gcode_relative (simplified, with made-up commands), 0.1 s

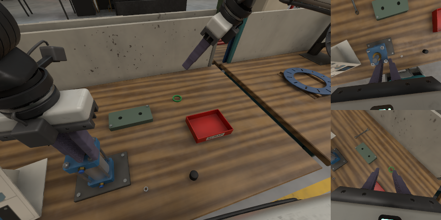R 566 -193 261, 35 35 -87, 71 -70 0, 50. L 313 131 202, 0 -1 -100, -3 -100 1, 21. Base. Camera 147 -16 500, 66 -14 -74, -20 -98 0

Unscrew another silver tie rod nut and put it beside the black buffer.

T2 G91 G1 X0.0 Y0.0 Z0.0 A0.0 B0.0 C-11.6 S21.0
